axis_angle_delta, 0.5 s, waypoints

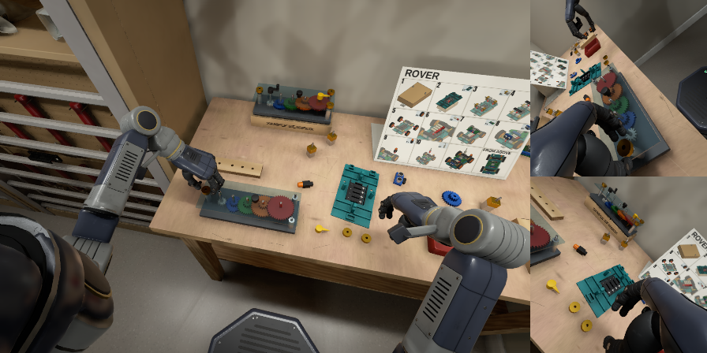R 399 -219 144, 0 0 -100, 97 26 0, 36, tips 15 21 124, 24 72 126, 6 72 125, -10 40 66, -21 39 59. L 437 258 89, 0 0 -100, -2 100 0, 29, tips 14 -25 124, 24 -69 125, 6 -69 125, -10 -40 66, -22 -39 60. Base. Head 12 55. Camera 104 16 685, 56 12 -82, 21 -98 0

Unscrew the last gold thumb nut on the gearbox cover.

right position: 0.0 -0.1 0.0; thumb: 0.0 -0.1 0.0; index: 0.0 0.0 0.0; middle: 0.1 0.0 0.0; ring: 0.0 0.0 0.0; little: 0.0 0.0 0.0
left position: -0.1 0.0 -0.6; rotation: 0.09 0.36 -0.93 0.3; gripper: 2.9; thumb: 0.0 0.0 0.0; index: 0.0 0.0 0.0; middle: 0.0 0.0 0.0; ring: 0.0 0.0 0.0; little: 0.0 0.0 0.0
base: 0.0 0.0 0.0
head: -0.1 -0.1
